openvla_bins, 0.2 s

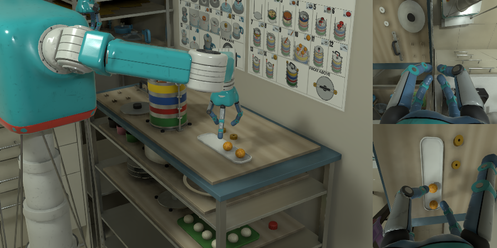R 120 -7 1638, 6 83 56, 98 7 -21, 34, tips 0 -24 123, 96 0 109, 0 24 123, -92 0 112. L -358 -340 1959, 2 92 40, -25 39 -89, 17, tips 0 15 123, 16 0 123, 0 -15 123, -15 0 123. Base. Camera 750, -2 -92 -39

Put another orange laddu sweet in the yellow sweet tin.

133 144 126 128 128 128 69 128 128 128 128 128 128 128 128 128 128 128 128 128 128 128 128 128 128 35 128 128 128 128 128 128 128 128 128 128 128 128 128 128 128
